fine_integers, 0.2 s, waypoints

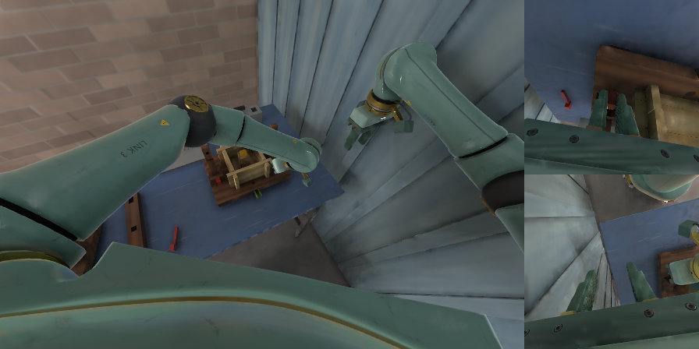R 522 -201 232, 0 0 -100, -57 82 0, 45. L 522 11 72, 43 30 -85, -57 82 0, 13. Base. Camera 118 12 614, 54 9 -84, 17 -99 0
52209,-20063,23186,-9301,30003,28,4463,52238,1120,7235,-7738,24898,2181,1293,0,0,0

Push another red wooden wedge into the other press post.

52229,-20042,23171,-9280,30018,45,4463,52745,1461,7297,-7734,24896,2174,0,1,0,-1
